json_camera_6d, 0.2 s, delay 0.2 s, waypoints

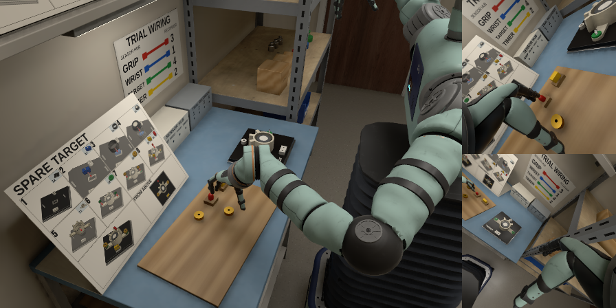R 351 -399 976, 30 85 43, -81 -1 59, 81, tips 13 -10 103, 18 89 104, 3 90 105. L -8 115 913, 1 79 61, 75 40 -53, 81, tips 13 10 103, 20 -88 105, 5 -89 105. Base. Camera 712, 0 -79 -61
{"right": {"position": [0.351, -0.399, 0.976], "rotation": [-0.506, 0.526, -0.684, -0.809, -0.014, 0.588], "gripper": 0.081, "thumb": [0.013, -0.010, 0.103], "index": [0.018, 0.089, 0.104], "middle": [0.003, 0.090, 0.105]}, "left": {"position": [-0.008, 0.115, 0.913], "rotation": [0.659, -0.461, 0.594, 0.752, 0.398, -0.525], "gripper": 0.081, "thumb": [0.013, 0.010, 0.103], "index": [0.020, -0.088, 0.105], "middle": [0.005, -0.089, 0.105]}, "base": [0.000, 0.000, 0.000]}

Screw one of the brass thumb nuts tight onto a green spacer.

{"right": {"position": [0.351, -0.399, 0.976], "rotation": [-0.503, 0.523, -0.688, -0.815, -0.023, 0.579], "gripper": 0.081, "thumb": [0.013, -0.010, 0.103], "index": [0.018, 0.089, 0.104], "middle": [0.003, 0.089, 0.105]}, "left": {"position": [-0.006, 0.120, 0.918], "rotation": [0.659, -0.462, 0.594, 0.752, 0.398, -0.525], "gripper": 0.065, "thumb": [0.013, -0.002, 0.104], "index": [0.020, -0.077, 0.105], "middle": [0.005, -0.077, 0.105]}, "base": [0.000, 0.000, 0.000]}
